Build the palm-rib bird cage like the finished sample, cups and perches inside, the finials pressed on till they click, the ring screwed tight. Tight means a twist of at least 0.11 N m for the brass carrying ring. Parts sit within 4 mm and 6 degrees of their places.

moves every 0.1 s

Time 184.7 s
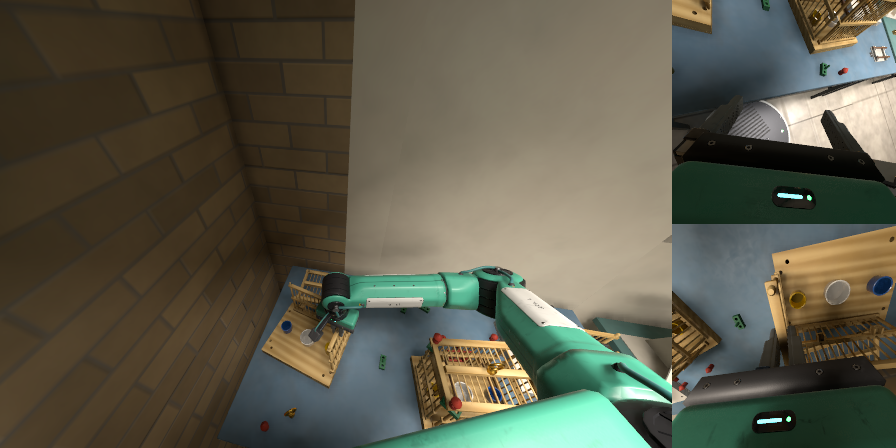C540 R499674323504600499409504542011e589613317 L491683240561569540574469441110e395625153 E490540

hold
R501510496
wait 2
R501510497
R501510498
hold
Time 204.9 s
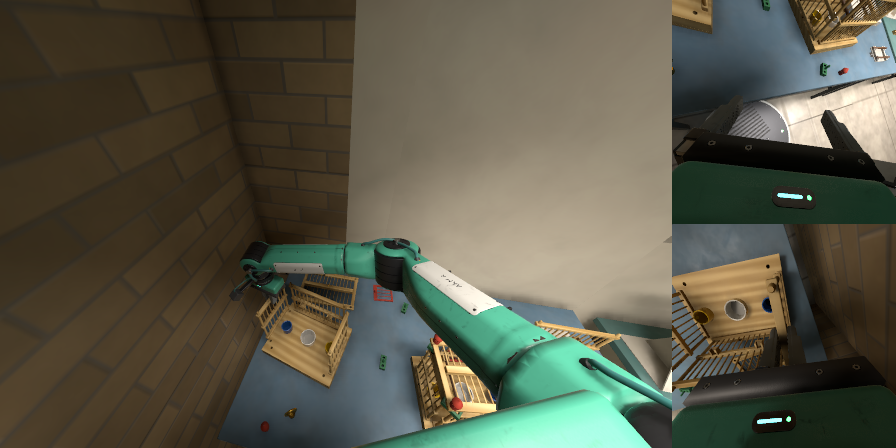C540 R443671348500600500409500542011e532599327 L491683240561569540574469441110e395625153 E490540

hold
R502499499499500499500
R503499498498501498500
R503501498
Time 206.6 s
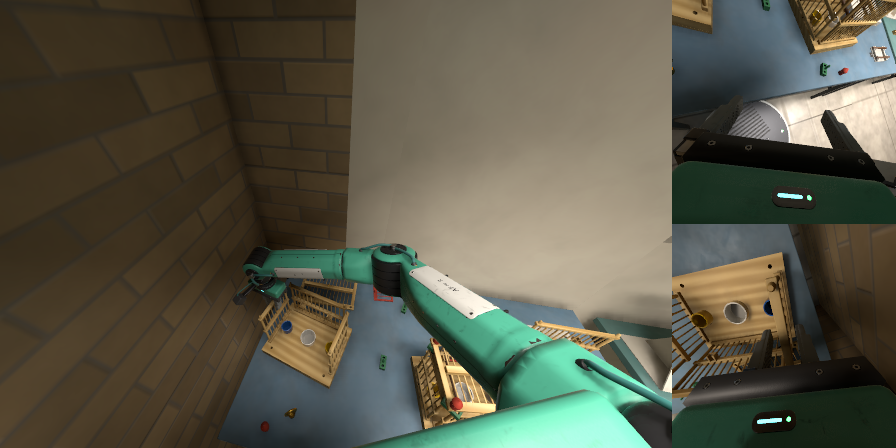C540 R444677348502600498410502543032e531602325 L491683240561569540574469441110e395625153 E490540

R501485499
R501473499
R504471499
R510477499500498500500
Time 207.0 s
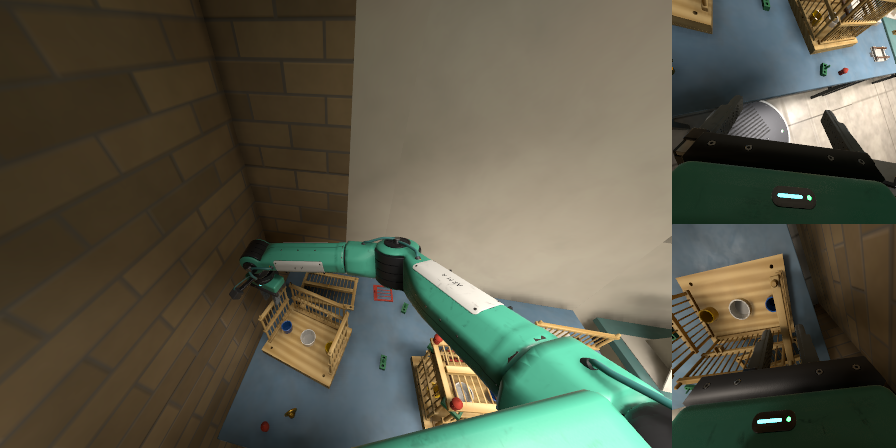C540 R444669348502600499410502543032e533598328 L491683240561569540574469441110e395625153 E490540

R525485499500496500500
R542492498500494500500
R555496497500492500500
R561495496499490500500
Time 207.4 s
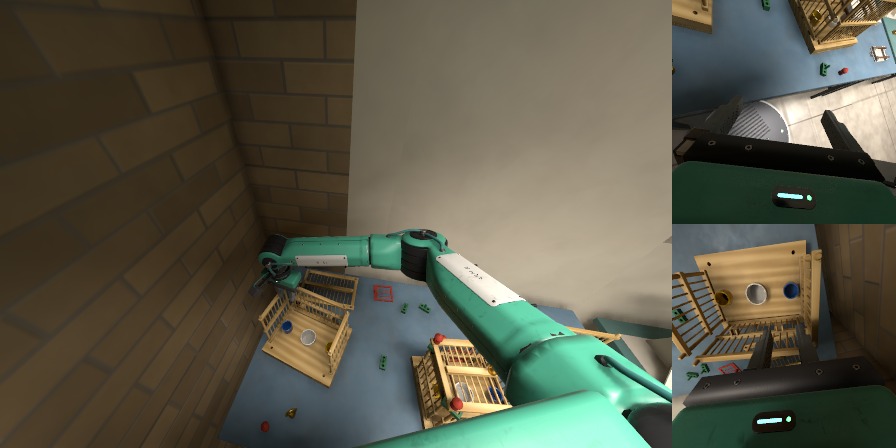C540 R461664347502600499406502534032e551596332 L491683240561569540574469441110e395625153 E490540

R562495496499489500500
R563496496499489500500
R563497496499488500500
R563497496500487500500
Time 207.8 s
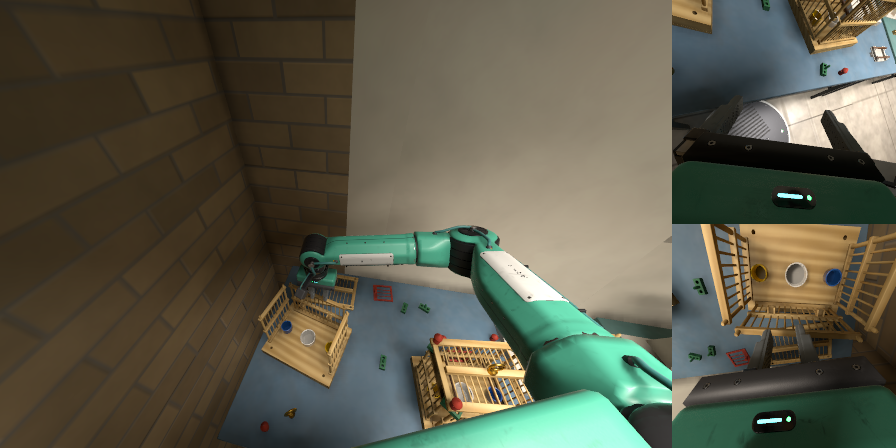C540 R487663346501600499402501518032e577593331 L491683240561569540574469441110e395625153 E490540

R564496496500487500500
R563496496499487500508
R563495496499485500500e555482481
R562495496500484500500
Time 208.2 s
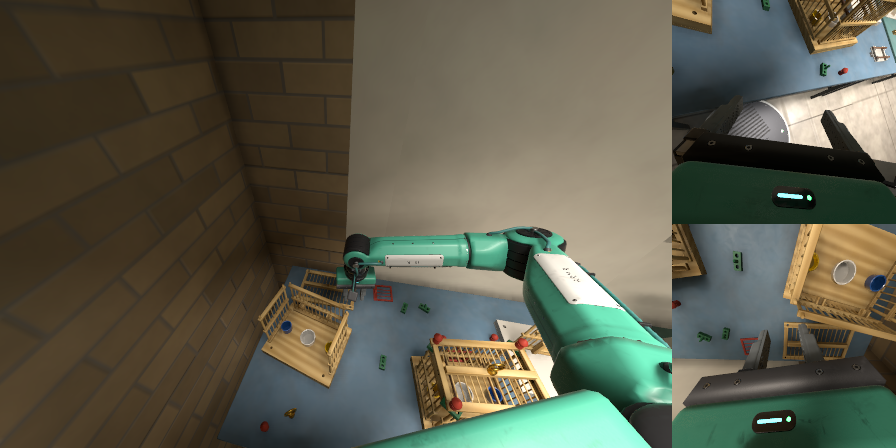C540 R515661344500600499400500497040e603587323 L491683240561569540574469441110e395625153 E490540

R561495496500483499500
R561495495500482499500
R562495495500481500500
R563496494500480500500
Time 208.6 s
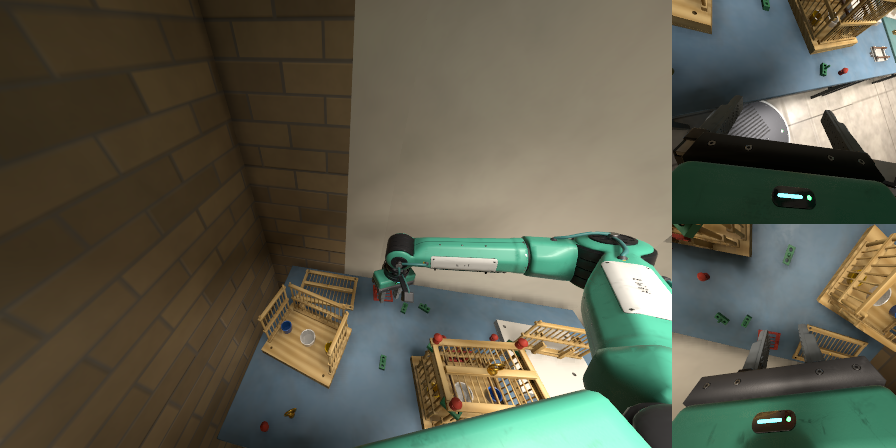C540 R542659342501600500405500470040e625580309 L491683240561569540574469441110e395625153 E490540

R562496494500481500500
R561497493500481499500
R561498493500482499500e532482459
R561499493499483500500e529481458
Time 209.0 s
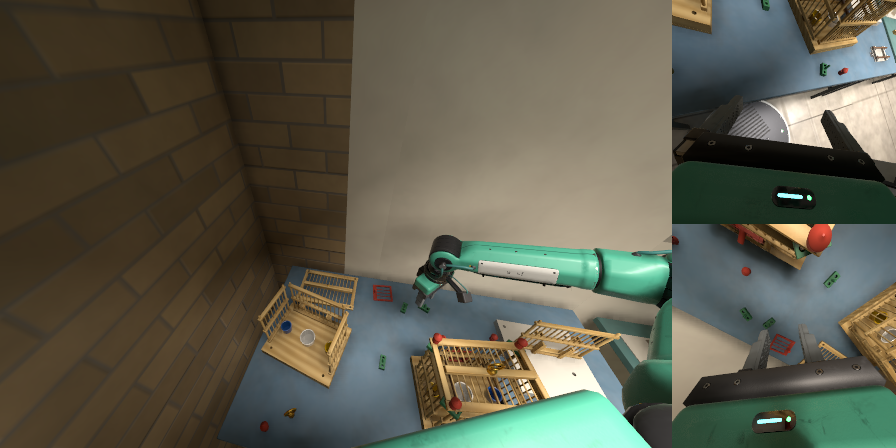C540 R569658339500600500417500444040e641573290 L491683240561569540574469441110e394625153 E490540

R561500492499484500500
R561501491500485499500
R561502491500486499500
R562502491500487499500
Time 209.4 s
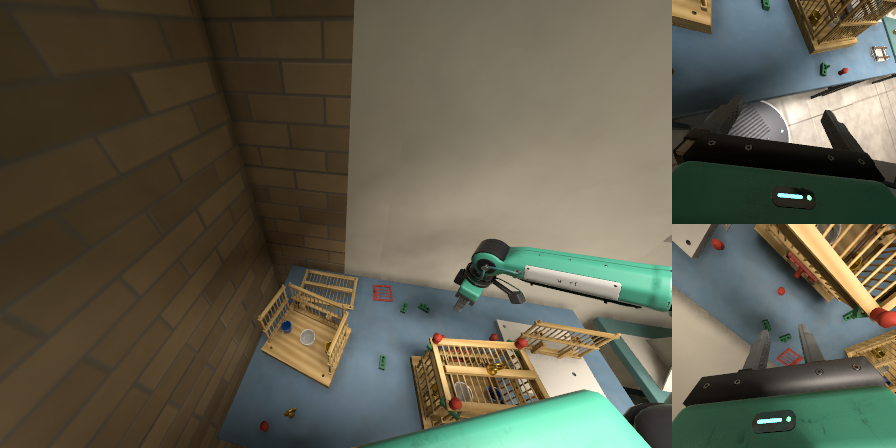C540 R596659336500600499432500426040e651567271 L491683240561569540574469441110e394625153 E490540

R561502491500487500500
R561503491500487500500
R560504490500488499500
R560503491500489499500
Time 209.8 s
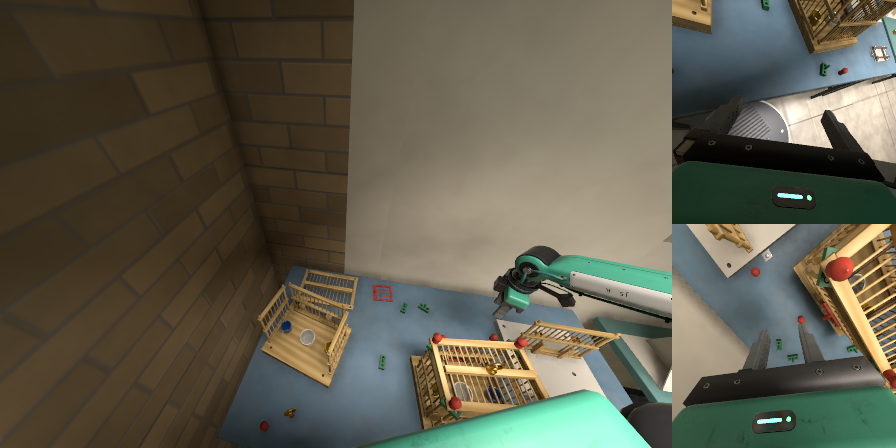C540 R623661332500600499448500415040e655562257 L491683240561569540574469441110e394625153 E490540

R561504491500489499500
R560504491500489500500
R560505490500489500500
R560505490500489499500e502499491
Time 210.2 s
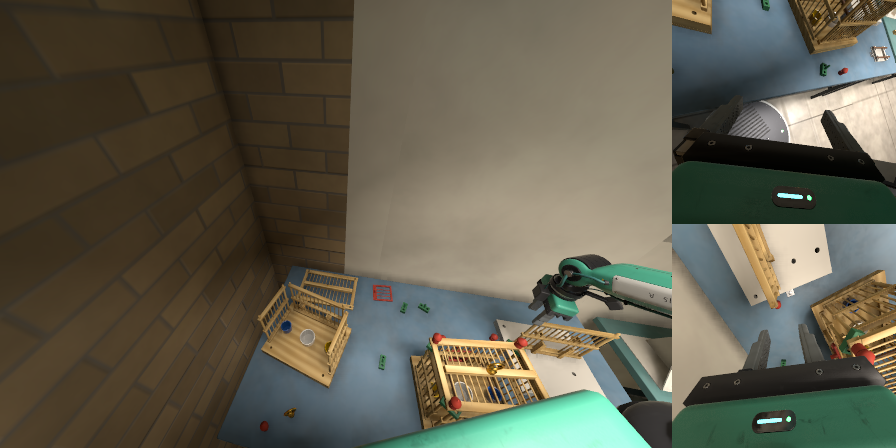C540 R650664328499600500462499407040e656559250 L490683240561569540574469441110e394625153 E490540

R559505490500489499500e502501495
R556505491500490499500e500501501
R545505493500491499500e500501505
R531505495500493499500e499503506
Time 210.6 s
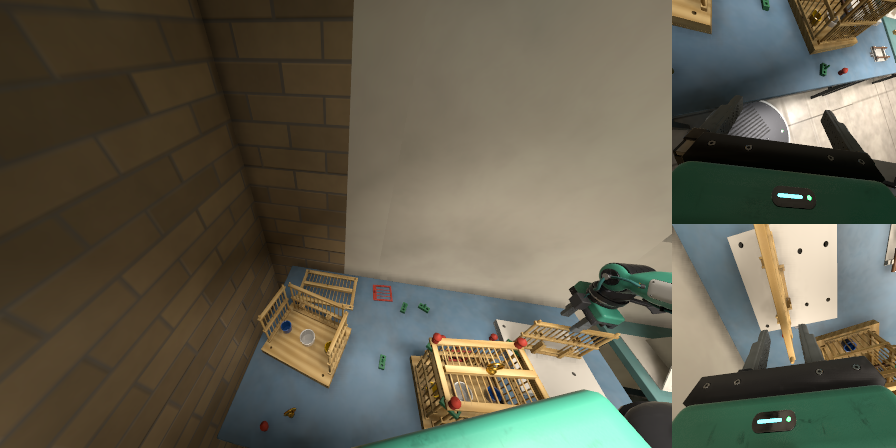C540 R674667325500600500477500403040e655559250 L490683240561569540574469441110e394625153 E490540

R514502498e500502504
R503500499e500501502
Re500500500
hold
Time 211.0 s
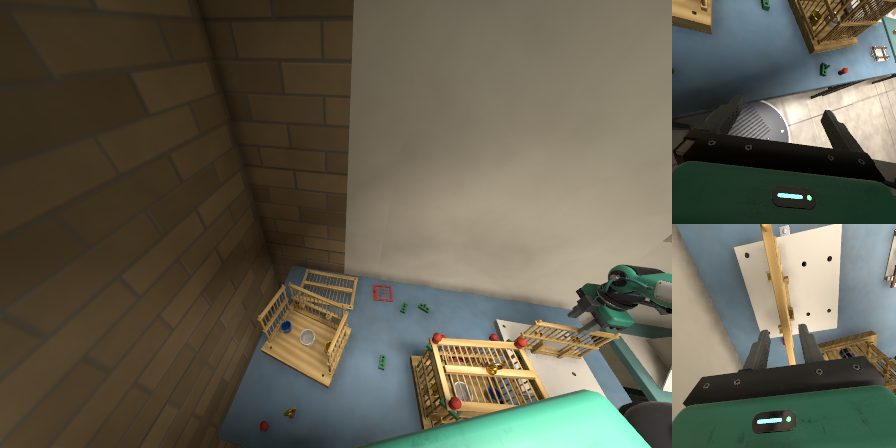C540 R678668324500600500480500402040e655560251 L490683240561569540574469441110e394625153 E490540

hold
hold
R498499499
R496498499
R497498499
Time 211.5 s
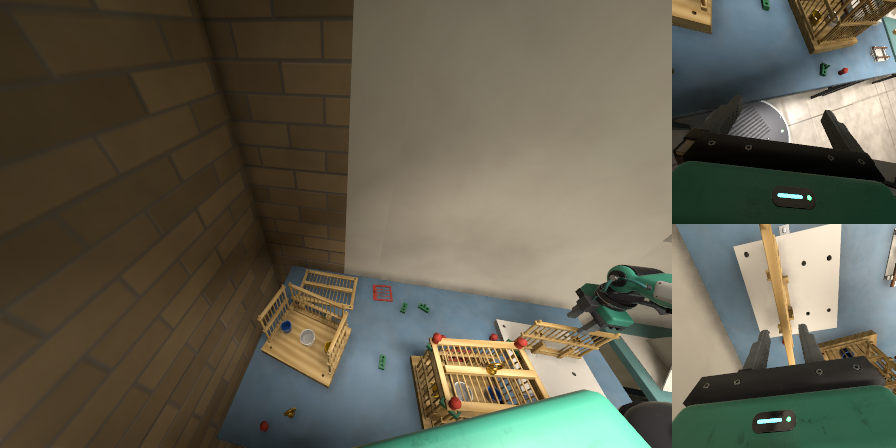C540 R677668324500600500479500402040e655560250 L490683240561569540574469441110e394625153 E490540

hold
hold
R495507500
R492515500501500500500
R493517500
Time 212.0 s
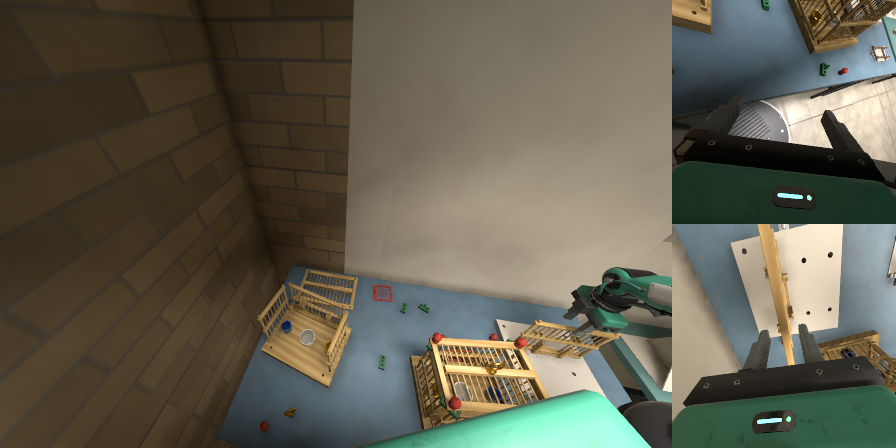C540 R675671324500600500479500402040e655560252 L490683240561569540574469441110e394625153 E490540

R497516500
R498515500
R499513499
R499507499
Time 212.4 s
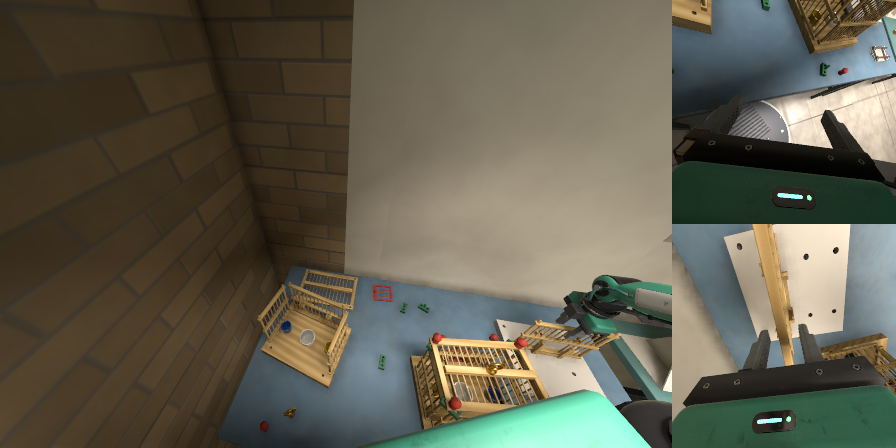C540 R675679324500600501479501402040e655563256 L490683240561569540574469441110e394625153 E490540

hold
R499499499
R499499499500499500460
hold
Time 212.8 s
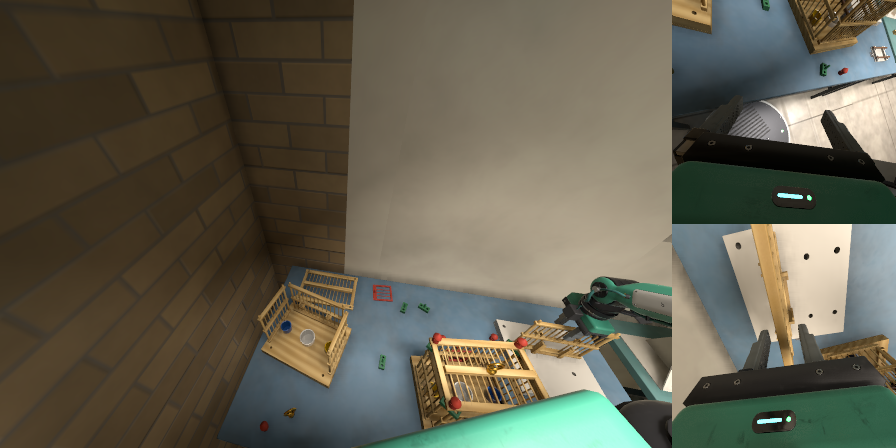C540 R675679325500600501480501402030e655563257 L490683240561569540574469441110e394625153 E490540

hold
hold
R500497500
R500487499
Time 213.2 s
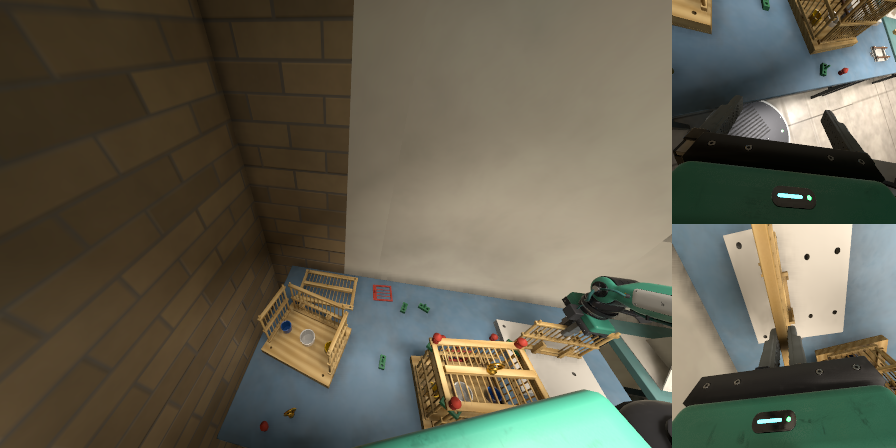C540 R675679325500600500480500402012e654563257 L490683240561569540574469441110e394625153 E490540

R499477499
R498473499
R499475499
R499484499
